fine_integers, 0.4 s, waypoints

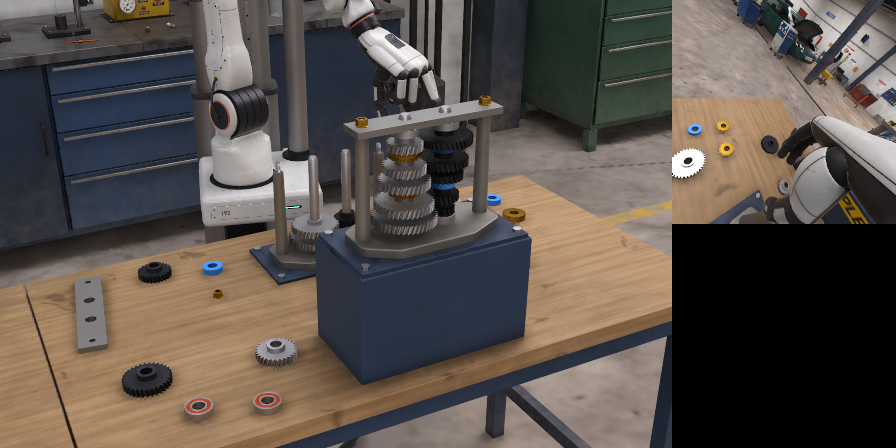R 417 332 1081, 0 -1 -100, 64 77 -1, 69, tips 21 22 177, 33 111 178, 9 111 178, -14 58 93, -30 56 84. Base. Camera 2159 -73 1676, -90 13 -43, 16 99 -2
41687,33178,108074,10627,29540,-172,6861,2130,2152,17670,3346,11141,17834,858,11146,17776,-1397,5752,9347,-2980,5553,8427,0,0,0

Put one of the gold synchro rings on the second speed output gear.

38752,47109,107093,12863,28665,9,6849,2137,2126,17670,3344,11161,17835,856,11153,17772,-1398,5751,9349,-2952,5556,8439,14,0,1
